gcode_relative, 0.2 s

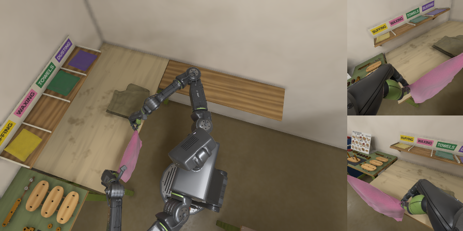R 425 -132 301, -8 49 -87, 99 12 -2, 0, tips 13 43 124, 17 52 126, 6 45 63, -10 43 56, -22 42 51. L 421 149 300, -5 -29 -95, -100 9 3, 0, tips 14 -40 125, 17 -50 125, 6 -45 62, -10 -43 56, -22 -42 51. Base. Camera 66 194 1429, 13 -39 -91, -95 -32 0

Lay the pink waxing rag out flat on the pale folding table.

T1 G91 G1 X-2.0 Y-0.6 Z-26.5 A-0.2 B3.2 C0.1 S0.0
T2 G91 G1 X-2.3 Y0.8 Z-27.9 A0.2 B2.8 C0.0 S0.4
